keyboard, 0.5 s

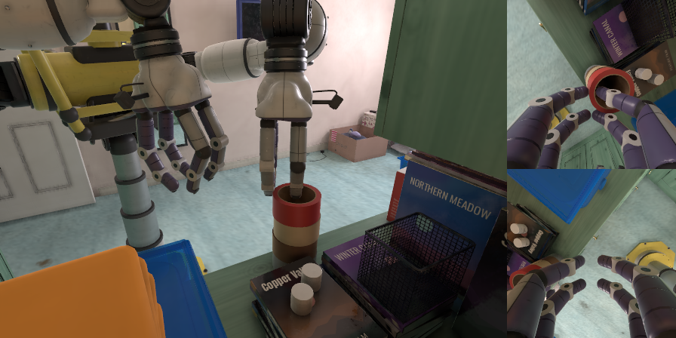R -141 260 532, 13 99 -5, -89 14 43, 26, tips 30 -26 235, 29 26 235, -29 25 234, -29 -25 234. L 58 294 547, -1 99 -13, -13 -13 -98, 14, tips 29 22 234, 29 -18 233, -29 -13 235, -29 14 234. Camera 482, -1 42 91, 100 2 0

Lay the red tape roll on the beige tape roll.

L> a7 r57 w52 z11 thumb 0 -1 1 index 0 -3 1 middle 0 -5 0 ring 0 5 0
